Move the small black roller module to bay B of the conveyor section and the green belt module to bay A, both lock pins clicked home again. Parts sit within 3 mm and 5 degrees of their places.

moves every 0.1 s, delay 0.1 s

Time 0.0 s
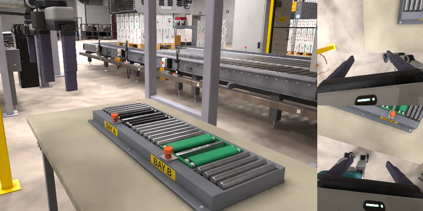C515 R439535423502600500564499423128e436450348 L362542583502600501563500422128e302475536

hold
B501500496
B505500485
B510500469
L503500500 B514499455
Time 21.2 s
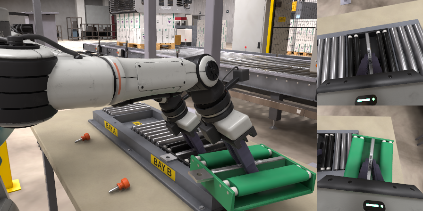C515 R550578395550584518535499406014e460516331 L535597457547583529552501414014e440534482

hold
L498496500
hold
hold
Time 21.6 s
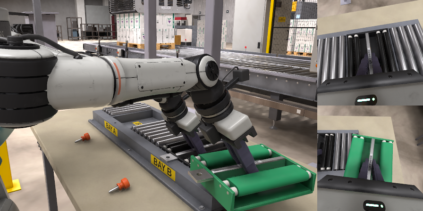C515 R550578395550584518535499406014e460516331 L535597457547583529552501414014e440534482

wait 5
L498495499500500499514
L499498500500500500513
hold
hold
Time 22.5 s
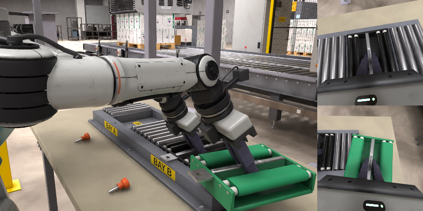C515 R550578394550584518535499406014e460516331 L535597457547583529552501415014e440534481

hold
hold
hold
R497497501 L498498500
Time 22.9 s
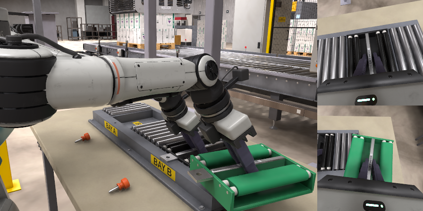C515 R550578395550584518535499406014e460516331 L535596457547583529552501414027e440534482

R493498502500501499500 L498492499
R488498502500503499500 L497480498
R483496502500505500500 L494465496
R476495503500506500500 L487461505
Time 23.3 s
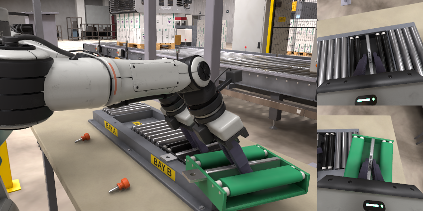C515 R546579395551584516532499405014e459516329 L534590456547583529552501414027e441533483

R470495505500507500500 L479466519
R469497506500507500500 L475475531
R474497507501506500500 L473482533500500500500e491500547
R481497504501505500500 L476489528
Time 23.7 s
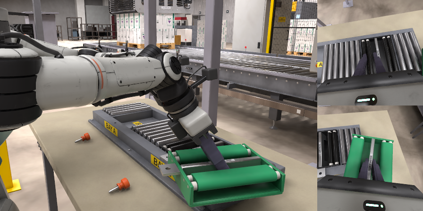C515 R534578398553584510521499402014e457516326 L525577465548583529552500414027e440531498

R487497501500503500500 L483493521
R493496500 L490497512
R497496500500500500500 L496499505
R499496500
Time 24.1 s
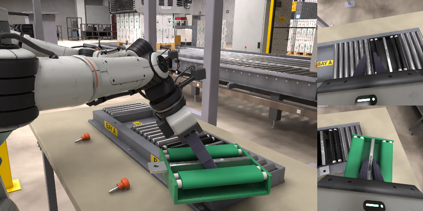C515 R530578398553584509517499402014e457516325 L519574472548583529551500414027e437532510

hold
hold
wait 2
R499497500 L499500500
hold
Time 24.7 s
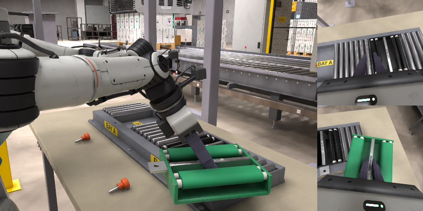C515 R530579398553584509517499402014e457516325 L519574473547583529552501414027e437531510

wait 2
B500500501
B501500509
R499496501 B503500523
R500496503 B505500538
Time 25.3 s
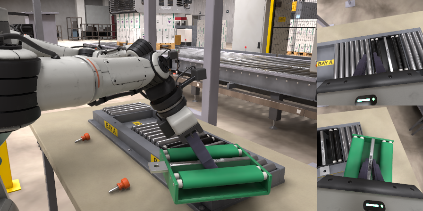C515 R531579401553584510519499402014e460516328 L518574475547583530553501415027e434532513

L500500502 B506500551
R499496502 L499500502 B507501561
B508501567
L499499501 B508500569
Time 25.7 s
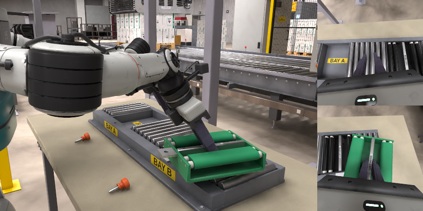C515 R535579430550584518535499406014e479516348 L510574501541583537566501425027e420532525

R499496500 B507500568
B507501564
B507501556
B505500544
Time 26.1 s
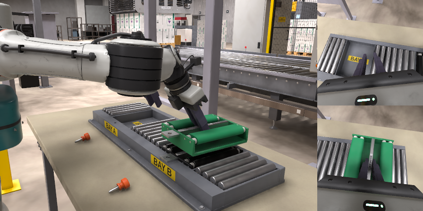C515 R533579466546584528553499416014e495516373 L494574530533583545580501440027e402532534

B503500530
R499496496 L500499498 B502500515
R500496496 L500499498
hold
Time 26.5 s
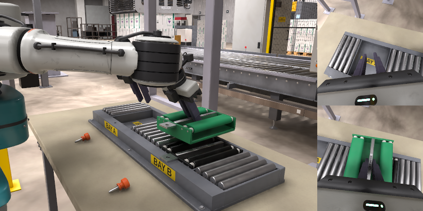C515 R530579479543584531560499420014e498516380 L487574540529583547585500447027e397532536

R499496499
hold
hold
hold
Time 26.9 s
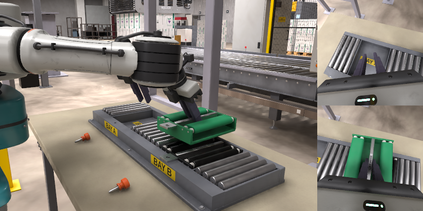C515 R531579478543584531560499420014e498516380 L487574539529583547585501447027e397532536

hold
R495496504 L494499502499501501504
R491497510 L487500504498502502500
R484497520500501500500 L477501509496504503500
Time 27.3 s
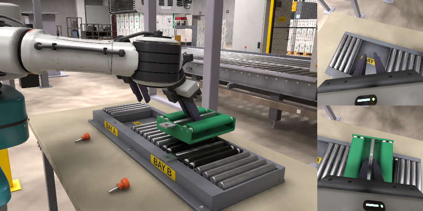C515 R529579480543584531560499420014e498516382 L485574540528584546584501445027e395532538

R478497528 L467502513495506505506
R473496535501501499500 L459502518494507507500
R472497538501501499500 L455501519493508507509
R470497538 L452501518492508507500
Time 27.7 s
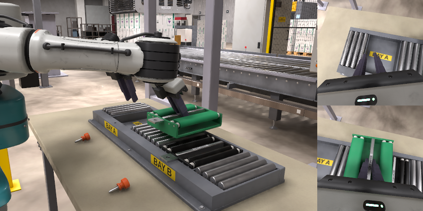C515 R519579495544584530558499418014e498517397 L469575547525590535577503437036e380533547

R469497538500501500500 L451501518492508508503e459495519
R469495538 L452501518492508508500e460493516
R470494538501501499500 L452501518493508508503e461494512
R469494537501501499500 L452502516493508508500
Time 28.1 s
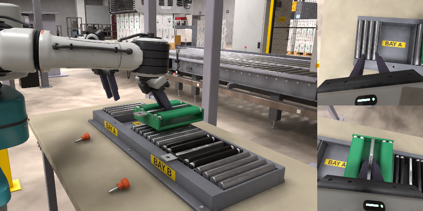C515 R508579510545585529556499417014e494518412 L450576554519595523569503428042e366532553

R467495537501501500500 L452501515492508508503
R467496537501501500500 L452501516492508508500
R468496536501501499500 L454502517493508508500
R469497536501501499500 L457501516493508507500
